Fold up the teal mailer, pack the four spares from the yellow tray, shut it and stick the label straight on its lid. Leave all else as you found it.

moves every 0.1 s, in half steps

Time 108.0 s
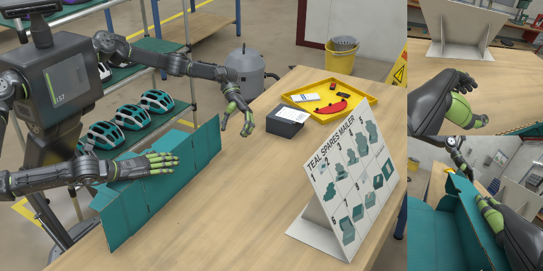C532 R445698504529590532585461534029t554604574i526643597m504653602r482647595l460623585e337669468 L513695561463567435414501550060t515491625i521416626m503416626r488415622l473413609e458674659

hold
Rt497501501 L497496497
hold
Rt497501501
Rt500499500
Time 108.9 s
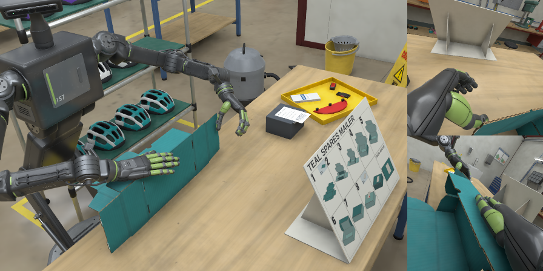C532 R445698504525591534587463534029t554604574i527644597m504653602r482647595l460623585e338668468 L508696567468565431410501543060t515491625i521416626m503416626r488415622l473413609e454673667

R494506506505500515500 L432510554490476505500
R495506502504498512500t499500500 L430510541487476506500
Rt500499500i499497504 L428514523483476507500
Ri499499502 L426514512481478506500e449512543
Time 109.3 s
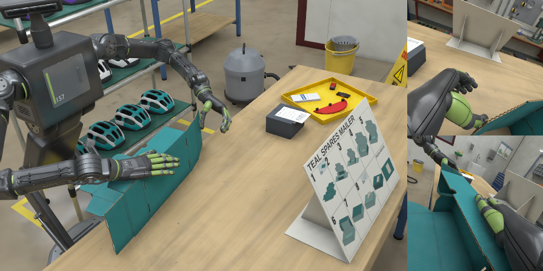C532 R444698505520591537588467533026t555604574i528637603m504653602r482647595l460623585e340668468 L495699574478557421404501527060t515491625i521416626m503416626r488415622l473413609e444667684

Rt498500501i499501500 L422510511479480505500t500500499e427550532
Ri499502498 L425508509479478505500e401588516
Ri500505495 L423514500477478505500
Rt494502502i500505495 L419520484473478503500
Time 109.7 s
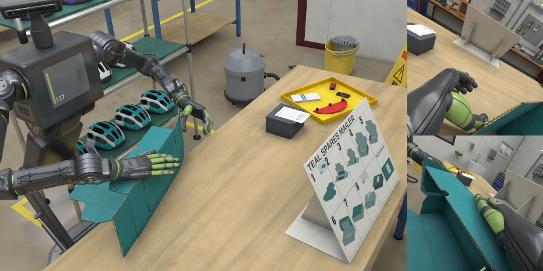C532 R444698505519591536588468534028t556604574i527639601m504653602r482647595l460623585e340668468 L479701575490542410401501512058t515489624i521416626m503416626r488415622l473413609e423684688

Ri500504496 L420518469473480503500t499502500
Rt495501501 L425514461476482502500
Rt497500501 L433512449478484501500
L445512445483486500500t500502500
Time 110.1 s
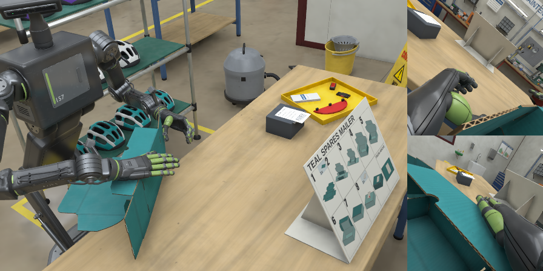C532 R444698504519591536589468534028t551605575i527643597m504653602r482647595l460623585e340668468 L461703565504523403400501496059t514490624i521416626m503416626r488415622l473413609e392705672

L470506464
Rt499500500
hold
Rt499501499
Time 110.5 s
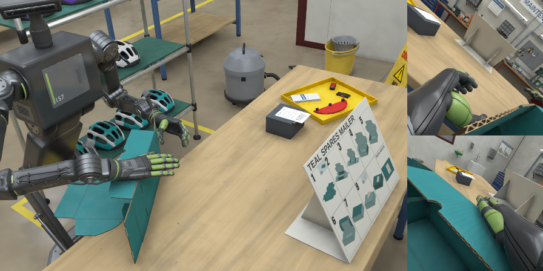C532 R444698504519591536589468533029t550605575i527643597m504653602r482647595l460623585e340667468 L459704562505521402400500495060t515490624i521416626m503416626r488415622l473413609e385708665

Rt499501499 L503498499t500496501i500504500m501505500r500505500l500505500
L518480498508500501500
L535460497516502503500t500496500i500504500e573504505
L539450499520504505500t500495500
